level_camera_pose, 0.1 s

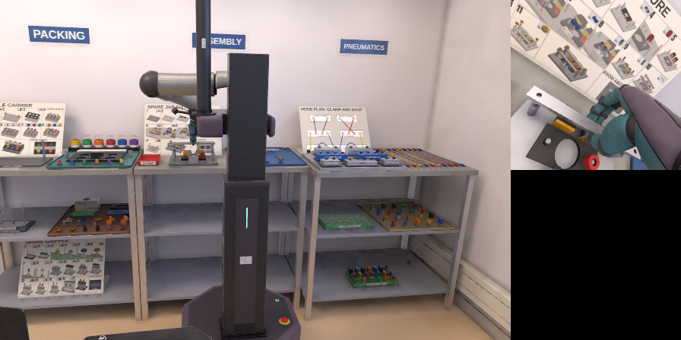R -310 374 1963, -1 100 0, -13 0 99, 13, tips 15 31 124, 24 59 125, 6 59 125, -10 42 56, -22 42 51. Base. Camera 472, 1 25 97, 100 -3 0
R422593741499600500487500599013t500500500i500500500m500500500r500500500l500500500 B500500500

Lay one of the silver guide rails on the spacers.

R422595741498600500487499599000t502517494i498491497m500493497
